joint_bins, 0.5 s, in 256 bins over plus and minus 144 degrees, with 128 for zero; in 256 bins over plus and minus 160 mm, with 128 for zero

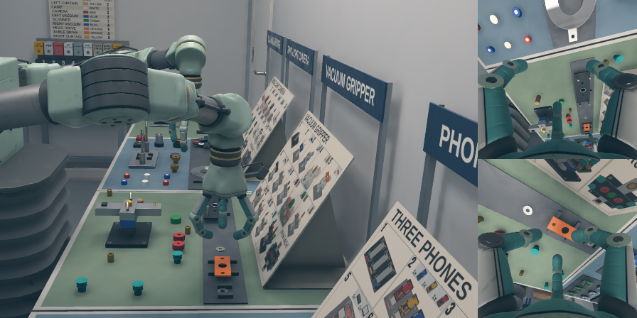R joints 107 20 -118 83 -95 84 -57, 558 -110 76, -1 1 -100, -2 -100 -1, 50, tips 0 -35 138, 28 16 136, -27 16 136. L joints 94 55 -80 101 -132 129 17, 485 325 151, 0 0 -100, 96 29 0, 102, tips 0 58 146, 52 -30 147, -51 -30 146. Torso joints 332. Base. Camera 504 -1087 523, 8 96 -28, 100 -7 4

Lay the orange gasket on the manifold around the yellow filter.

123 127 127 127 126 124 130 78 128 132 126 123 125 127 132 125 127 128 128 128 128 128 128 128 163 128 128 128 125 129 128 130 130 128 128 128 128 128
